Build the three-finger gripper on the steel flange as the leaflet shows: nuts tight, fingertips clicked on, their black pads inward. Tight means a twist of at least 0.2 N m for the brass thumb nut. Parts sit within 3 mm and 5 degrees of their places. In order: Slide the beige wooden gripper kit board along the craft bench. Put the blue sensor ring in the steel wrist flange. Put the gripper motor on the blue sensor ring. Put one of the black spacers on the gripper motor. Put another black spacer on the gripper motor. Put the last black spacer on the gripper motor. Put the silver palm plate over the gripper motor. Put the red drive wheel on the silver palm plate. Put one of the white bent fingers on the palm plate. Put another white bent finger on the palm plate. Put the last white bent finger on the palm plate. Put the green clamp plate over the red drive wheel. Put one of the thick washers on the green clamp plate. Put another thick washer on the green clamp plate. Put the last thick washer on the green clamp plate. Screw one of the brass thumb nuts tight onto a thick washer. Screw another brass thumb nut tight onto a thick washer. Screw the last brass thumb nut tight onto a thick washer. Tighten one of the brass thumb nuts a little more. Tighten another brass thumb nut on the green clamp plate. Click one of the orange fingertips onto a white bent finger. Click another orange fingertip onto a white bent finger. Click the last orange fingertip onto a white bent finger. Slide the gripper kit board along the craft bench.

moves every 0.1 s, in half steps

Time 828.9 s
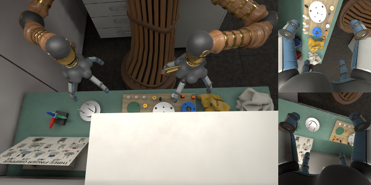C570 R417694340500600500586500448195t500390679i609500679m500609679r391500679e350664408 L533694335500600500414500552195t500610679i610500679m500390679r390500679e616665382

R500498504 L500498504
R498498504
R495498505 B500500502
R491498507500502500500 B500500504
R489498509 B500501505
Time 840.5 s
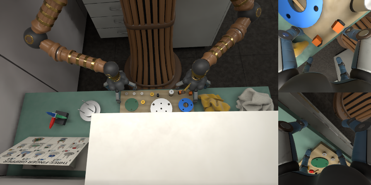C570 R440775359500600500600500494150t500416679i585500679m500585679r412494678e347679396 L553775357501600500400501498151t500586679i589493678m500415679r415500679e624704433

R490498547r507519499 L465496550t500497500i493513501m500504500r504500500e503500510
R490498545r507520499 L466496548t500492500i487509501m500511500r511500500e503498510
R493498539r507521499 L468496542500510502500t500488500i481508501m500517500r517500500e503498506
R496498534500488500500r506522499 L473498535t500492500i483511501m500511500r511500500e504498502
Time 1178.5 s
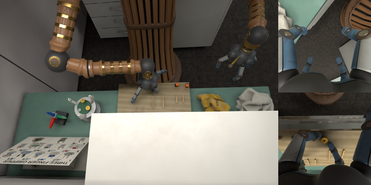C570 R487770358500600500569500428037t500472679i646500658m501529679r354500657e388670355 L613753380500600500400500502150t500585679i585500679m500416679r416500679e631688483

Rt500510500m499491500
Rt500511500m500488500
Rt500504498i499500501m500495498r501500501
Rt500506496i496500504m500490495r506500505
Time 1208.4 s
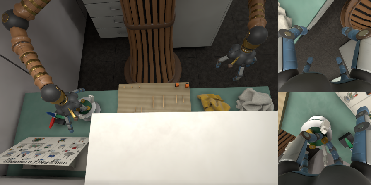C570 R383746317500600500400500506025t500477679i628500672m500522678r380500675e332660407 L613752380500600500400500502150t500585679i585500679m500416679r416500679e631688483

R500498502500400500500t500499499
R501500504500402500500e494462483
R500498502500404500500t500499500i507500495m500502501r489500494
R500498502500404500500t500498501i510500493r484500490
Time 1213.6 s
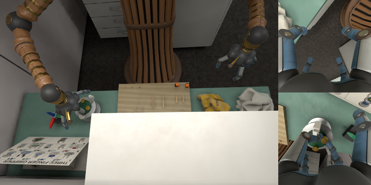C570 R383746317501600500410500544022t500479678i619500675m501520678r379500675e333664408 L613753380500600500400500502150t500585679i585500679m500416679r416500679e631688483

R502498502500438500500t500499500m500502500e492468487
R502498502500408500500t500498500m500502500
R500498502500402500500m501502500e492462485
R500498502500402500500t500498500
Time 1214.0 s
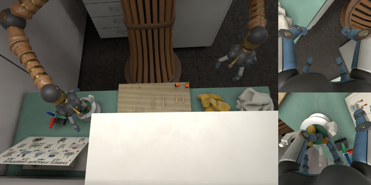C570 R383746317500600500402500478026t500477679i620500675m501523678r378500675e331657405 L613753380500600500400500502150t500585679i585500679m500416679r416500679e631688483

R500498502500402500500i510500494m500502500r490500494e494462485
R500498502500404500500i517500490r484500490
R500498502500404498500t500499500i518500488r484500489e496464485
R500500504500402498500i514500490r487500490
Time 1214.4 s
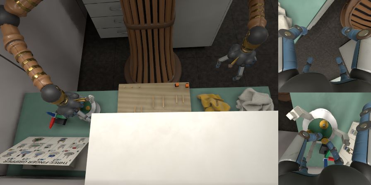C570 R383746317500600500444500417029t500475679i638500665m501524678r363500665e330649402 L613753380500600500400500502150t500585679i585500679m500416679r416500679e631688483

R500498502500404500500t500501500i509500492m499500500r490500491e498470488
R500498502500422500500t500505500i508500493m499496500r493500494
R500498502500448500500
R500498502500502500500t500505500m500496500e502502496
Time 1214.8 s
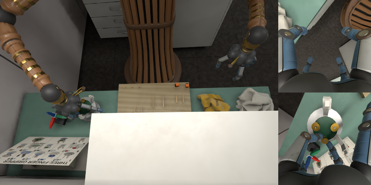C570 R383746317500600500490500401023t500479679i643500660m500522679r354500657e329644401 L613752380500600500400500502150t500585679i585500679m500416679r416500679e631688483

R500498502500562500500t500501499m500499499e502512502
R500498502500592500500t500505497i501500499m500493496r503500503
R500498502500598500500t500509495i497500503m500487493r507500506
R500500502500598500500t500511494i493500506m500486492r507500506e505534511
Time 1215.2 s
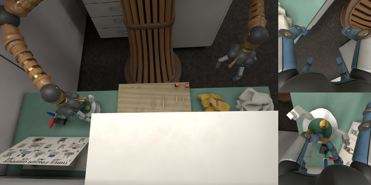C570 R383746317500600501429500429019t500481678i642500662m501520677r358500661e330649402 L613752380500600500400500502150t500585679i585500679m500416679r416500679e631688483

R500500502498598500500i491500507m498486493r508500506
R500498502498598500500i491500507r508500506e507534509
R500498500500598500500i493500505r508500506
R500498502500596500500i495500503r508500505e511536505
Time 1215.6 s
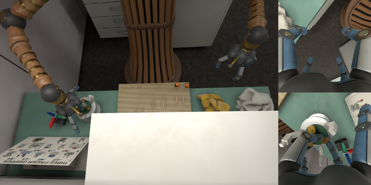C570 R384746317501600500400501497019t500481678i631500669m500519677r367500668e331657405 L613753380500600500400500502150t500585679i585500679m500416679r416500679e631688483

R500498502500596502500t500509496m499488494r507500504
R500500502500578502500t500504498i501500499m500495497r501500500e509528505
R500498502500552500500t500500499i503500498m500501500r494500497
R500498502500498500500t500499500i502500499m500501500
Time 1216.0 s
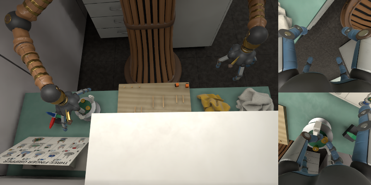C570 R383746317500600501410500545021t500480678i631500669m500521678r367500668e333663407 L613753380500600500400500502150t500585679i585500679m500416679r416500679e631688483

R500500502500438500500t500499500m500501500r497500498e493474489
R500500502498408500500t500498500i501500500m500502500
R500498502498402500500r497500498e492460485
R500498502500402500500t500499499r497500498
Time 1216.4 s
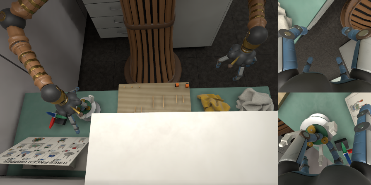C570 R383746317500600500402500478025t500477678i632500669m500522678r368500669e331656405 L613752380500600500400500502150t500585679i585500679m500416679r416500679e631688483

R500498502500402500500i502500499r493500495e494462483
R500498504500404500500t500498500i506500495m500501500r491500493
R500496502500404500500t500498501i510500492m500502501r491500493e496466487
R502498502500402500500i509500492r495500496
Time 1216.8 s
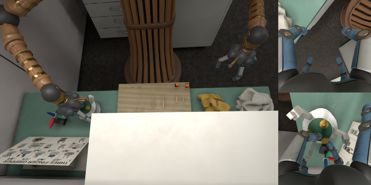C570 R383746317500600500444500417029t500475678i639500664m500524678r359500662e329648403 L613752380500600500400500502150t500585679i585500679m500416679r416500679e631688483

R500498500500404500500i509500492m500501501r494500495e500468484
R500500502500422500500t500505500m500496500
R500498502500448500500i504500497m500495500
R500498502502472500500t500505500m500495500
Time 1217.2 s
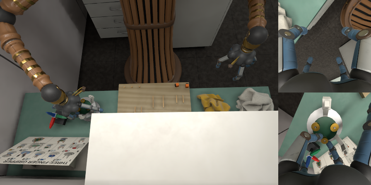C570 R384746317500600500493500400023t500479679i646500657m500522679r356500659e329643400 L613753380500600500400500502150t500585679i585500679m500416679r416500679e631688483

Rt500501499m500498499
R500498502500500500500t500505497i496500503m500492495r501500500
Rt500509495i493500506m500486492r504500504
Rt500511494i492500506m500484491r508500506
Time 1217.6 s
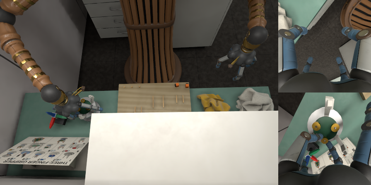C570 R383746317500600500494500400021t500480678i641500661m500520678r360500663e329643400 L613753380500600500400500502150t500585679i585500679m500416679r416500679e631688483

Ri492500506r508500506
R500498502500530500500i492500506r508500506
R500498502500570500500i492500505r508500505e501518506
R500496502498592500500i492500505r507500505
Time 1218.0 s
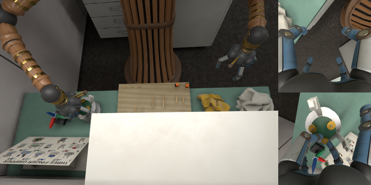C570 R383746317500600500461500408020t500480678i631500669m502519678r371500670e329645401 L613752380500600500400500502150t500585679i585500679m500416679r416500679e631688483

R502496502498598500500i492500505r506500503e503530510
R502498502500598500500t500510495i492500505m497486493r505500503
R502498502500598500500i491500505r502500501e507532505
R502496502500598500500i492500504r504500502
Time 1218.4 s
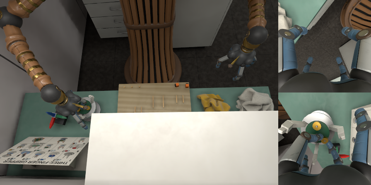C570 R383746317500600500408500461019t500480678i621500675m501519678r375500673e330652404 L613752380500600500400500502150t500585679i585500679m500416679r416500679e631688483

R500498502500596500500i494500503e507536511
R500498502498596500500
R500496502498596502500i498500501m497487493r503500501e511536509
R500498502500580502500t500504498i500500499m499494497r501500500
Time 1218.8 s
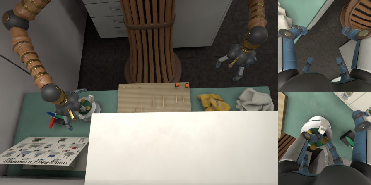C570 R383746317500600500405500532019t500480678i617500677m501519678r380500675e332661407 L613752380500600500400500502150t500585679i585500679m500416679r416500679e631688483

R500498502500552500500t500500499i501500499m501500500r498500499
R500498502500498500500t500499500i502500499m500501500e499494496
R500498502500438500500t500499500m500502500e492468485
R502498502500408500500t500498500m500502500
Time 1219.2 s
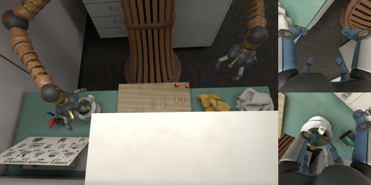C570 R383746317500600500401500516024t500478679i618500676m501522679r377500674e332660406 L613753380500600500400500502150t500585679i585500679m500416679r416500679e631688483

R502498502500402500500m500502499e492462485
R500498502500402500500t500499499
R498498502500402500500t500499500i505500498m500502500r496500498e494462485
R500500504500402500500i514500492m500502501r487500492
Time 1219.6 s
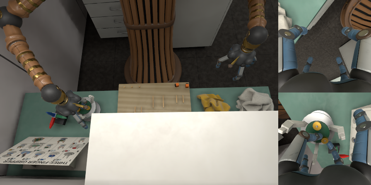C570 R383746317500600500418500443027t500476678i622500674m501524678r375500673e330652404 L613753380500600500400500502150t500585679i585500679m500416679r416500679e631688483

R500498502500404500500t500499501i517500490m499502501r484500490e498466484
R500498502500404498500t500499501i516500489r486500490
R500498502500404498500t500500501i515500488m499500500r488500490e500472486
R500498502500422500500t500505500m500495500
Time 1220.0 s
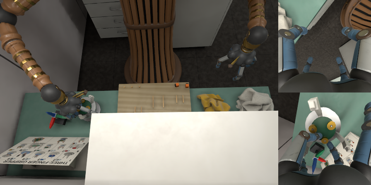C570 R383746317500600500476500403029t500476679i642500660m500525679r357500660e329645401 L613753380500600500400500502150t500585679i585500679m500416679r416500679e631688483

R500498502500448500500t500506500i506500495
R500498502500502500500t500506500m500495500e503498494
R500498502500562500500t500502499m500498499e504514499
R500500502500592500500t500506496i497500503m499492495r503500503
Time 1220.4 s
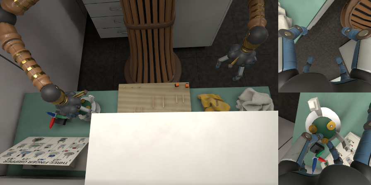C570 R383746317500600500461500408022t500480680i646500657m501521679r354500658e329644401 L613753380500600500400500502150t500585679i585500679m500416679r416500679e631688483

R500500502500598500500t500510494i494500505m499486492r508500506e502534512
R500498502500598500500t500511494i492500506m499485492
R500498502500598500500i492500506r508500506e505530509
R500498502500598500500i492500506r508500506
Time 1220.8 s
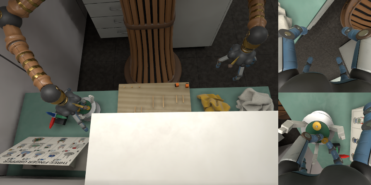C570 R383746317500600501408501461019t500481679i637500664m501519678r364500665e330652404 L613752380500600500400500502150t500585679i585500679m500416679r416500679e631688483

R500498502500596502500i492500505r508500505
R500496500498596502500i492500505m498486493r508500505e509536509
R500496500498596500500t500510495i493500504m498488494r507500504
R500498502500578500500t500504498i500500501m500494497r500500501e509530507
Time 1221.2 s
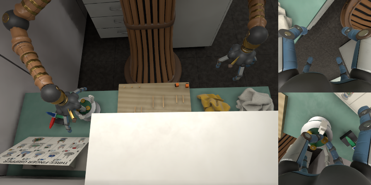C570 R383746317501600500405501532019t500481679i628500670m500519678r373500671e332661407 L613753380500600500400500502150t500585679i585500679m500416679r416500679e631688483

R500498502500552500500t500499500i505500497m501500500r495500497
R500498502500498502500m501501500r495500497
R500498502500440502500t500499500m500502500e494472487
R502498502500408500500t500498499m500502499
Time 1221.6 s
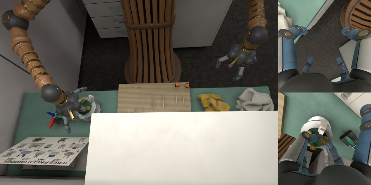C570 R383746317500600500401500516024t500478679i633500667m501522678r368500668e332660406 L613752380500600500400500502150t500585679i585500679m500416679r416500679e631688483

R500498502500402500500t500498499m500503499e492460485
R500500502500402500500t500498499
R500498502500402500500t500498500i503500498r497500498e494462485
R500498504500402498500i507500495m500501501r492500494
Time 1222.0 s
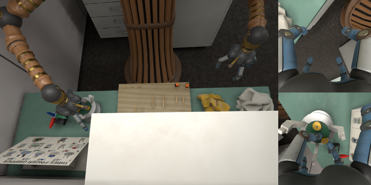C570 R383746317500600500418500443029t500476678i635500666m501524677r366500667e330652403 L613753380500600500400500502150t500585679i585500679m500416679r416500679e631688483

R500496502500404498500i509500494m499501501r490500492e496466487
R500498502500404500500i508500494r491500493
R500498502500404500500i506500495r493500494e500468482
R500500502500422500500t500504500m500496500
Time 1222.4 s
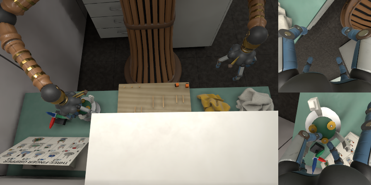C570 R383746317500600500476500403030t500475678i645500659m500525678r356500659e329644401 L613753380500600500400500502150t500585679i585500679m500416679r416500679e631688483

R500498502500448500500
R500498502500472500500t500504500m500496500
Rt500504500m500499500
Rt500502499i499500501m500496498r501500501
